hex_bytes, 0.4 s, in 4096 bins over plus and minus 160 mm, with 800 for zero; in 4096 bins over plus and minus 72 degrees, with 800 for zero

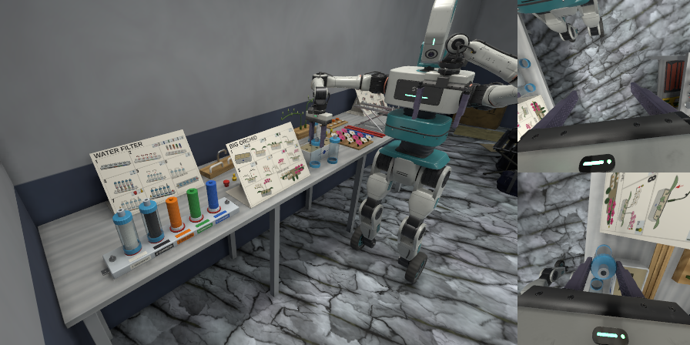R 290 556 1325, 0 100 0, -67 0 75, 56. L 649 330 986, 0 100 0, 67 0 -74, 128. Base. Camera 1516, -1 48 88, 100 2 0

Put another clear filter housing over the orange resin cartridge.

7F47FA4B8800800800A3D800800800800800800000800800800
